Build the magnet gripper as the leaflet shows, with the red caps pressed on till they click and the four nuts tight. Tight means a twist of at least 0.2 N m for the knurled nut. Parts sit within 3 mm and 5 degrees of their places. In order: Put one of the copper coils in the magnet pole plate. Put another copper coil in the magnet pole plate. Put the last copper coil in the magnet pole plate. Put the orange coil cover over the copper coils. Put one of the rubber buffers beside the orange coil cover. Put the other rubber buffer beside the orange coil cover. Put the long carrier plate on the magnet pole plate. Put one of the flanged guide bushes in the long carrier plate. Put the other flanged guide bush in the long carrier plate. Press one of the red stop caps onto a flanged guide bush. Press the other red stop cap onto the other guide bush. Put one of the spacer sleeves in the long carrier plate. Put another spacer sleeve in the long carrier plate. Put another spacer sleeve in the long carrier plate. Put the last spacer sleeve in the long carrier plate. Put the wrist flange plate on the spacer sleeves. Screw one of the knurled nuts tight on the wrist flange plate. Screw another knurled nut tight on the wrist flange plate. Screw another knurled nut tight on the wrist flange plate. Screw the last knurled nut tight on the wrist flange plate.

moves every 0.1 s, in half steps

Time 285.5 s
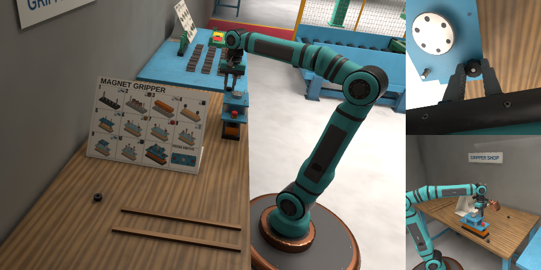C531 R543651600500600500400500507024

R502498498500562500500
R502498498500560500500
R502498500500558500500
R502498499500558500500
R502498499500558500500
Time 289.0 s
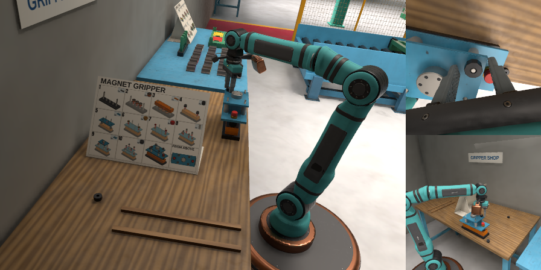C531 R543651600500600500467500594045

R503468499
R494456500500496500500
R475454500500490500500
R449458501500480500500
R418460502500468500500
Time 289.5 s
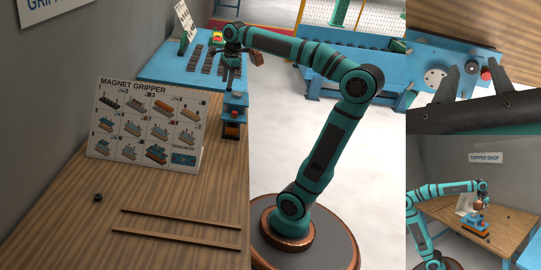C531 R538643600500600500461500592045

R398464506500460500500
R385472511499454502500
R382486517499452502500
R384500520501452503500
R387516527500452503500
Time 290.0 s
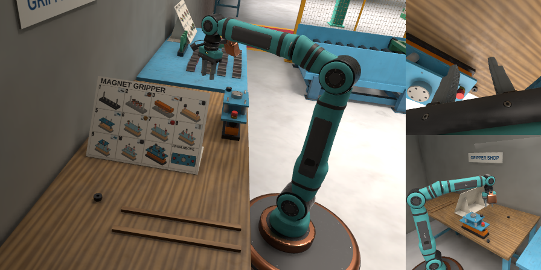C531 R514640603501600500433500574045

R389532530500452503500
R392544538500452500500
R395556539500452500500
R395562542501452502500
R400566541499452503500
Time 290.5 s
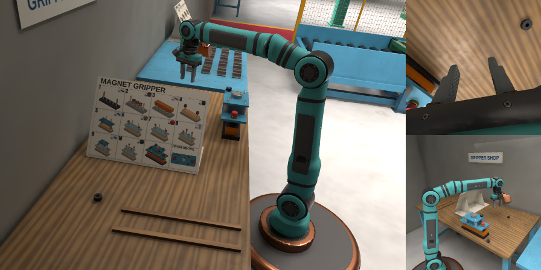C531 R492650611501600500412501547045

R404566542501452502500
R405568542501452502500
R404568541501452502500
R404570542501452502500
R411566539500454502500
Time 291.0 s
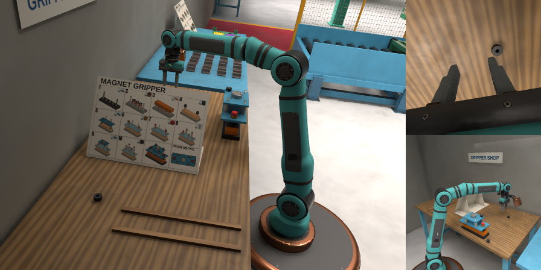C531 R472665620501600500401501514045

R421558535500460502500
R440550525500470502500
R463544514500482502500
R482534506500490502500
hold
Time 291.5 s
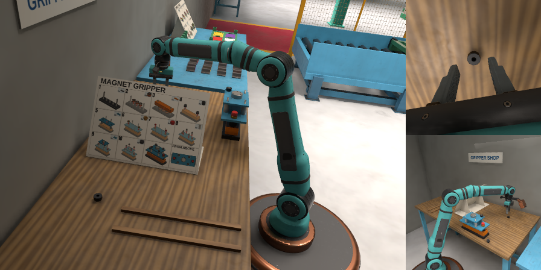C531 R461675624500600500400500496045

R500506500
hold
hold
R504518504
R506538510
R506556512502500500500
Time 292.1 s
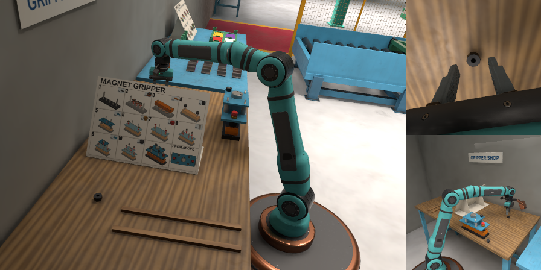C531 R462678625500600500400500496045

R504558508
R504550502
R502536498
R502522498
hold
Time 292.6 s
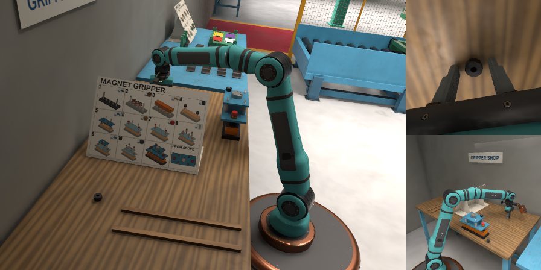C531 R462688626500600500400500496045

hold
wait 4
R500494498
hold
hold
hold
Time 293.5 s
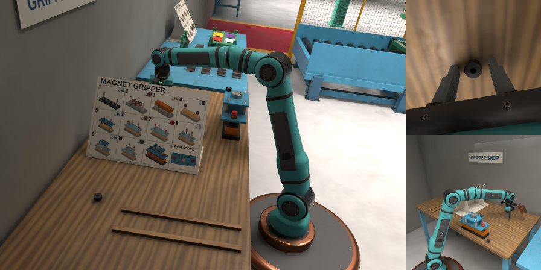C531 R462688626500600500400500496045

R502498498500500500460
R502498498500500500460
R502498498500500500460
R502496500500500500474
R502494498
R504482498
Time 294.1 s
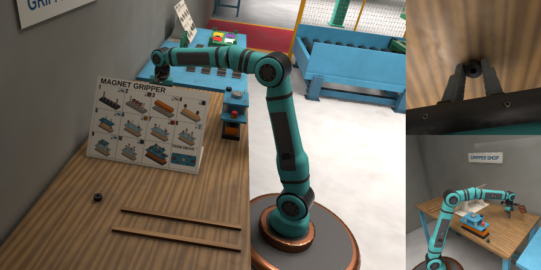C531 R462688626500600500400500496026

R510468496500496500500
R524454493500488500500
R541448488500476500500
R559440481500466500500
R574434479500458500500
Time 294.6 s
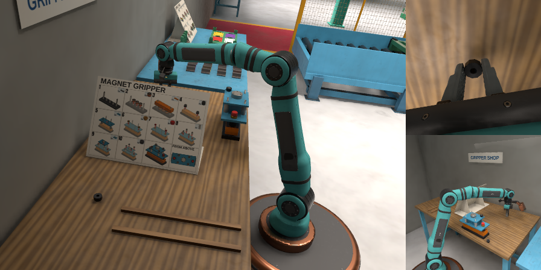C531 R468679624500600500402500483026

R582430476500454500500
R585430477500452500500
R584432476500452500500
R585434475500452500500
R586434474500452500500
